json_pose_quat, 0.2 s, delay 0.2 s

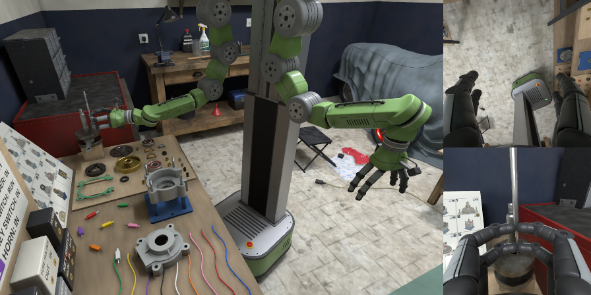R 597 -421 189, 80 -60 0, -60 -80 0, 0, tips 19 -8 130, 18 8 130, -18 7 130, -18 -7 130. L 113 572 127, 0 0 -100, 85 -53 0, 126, tips 18 74 147, 18 -74 147, -18 -74 147, -18 74 147. Base. Camera 864 680 645, -58 -62 -52, -73 69 -1
{"right": {"position": [0.597, -0.421, 0.189], "rotation": [0.225, 0.670, -0.223, 0.671], "gripper": 0.000, "thumb": [0.019, -0.008, 0.130], "index": [0.018, 0.008, 0.130], "middle": [-0.018, 0.007, 0.130], "ring": [-0.018, -0.007, 0.130]}, "left": {"position": [0.113, 0.572, 0.127], "rotation": [0.001, -0.873, -0.487, -0.002], "gripper": 0.126, "thumb": [0.018, 0.074, 0.147], "index": [0.018, -0.074, 0.147], "middle": [-0.018, -0.074, 0.147], "ring": [-0.018, 0.074, 0.147]}, "base": [0.000, 0.000, 0.000]}

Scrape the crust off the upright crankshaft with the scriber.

{"right": {"position": [0.591, -0.430, 0.187], "rotation": [0.224, 0.670, -0.224, 0.671], "thumb": [0.019, 0.005, 0.122], "index": [0.016, -0.015, 0.111], "middle": [-0.020, -0.016, 0.110], "ring": [-0.020, 0.016, 0.110]}, "left": {"position": [0.114, 0.573, 0.127]}}
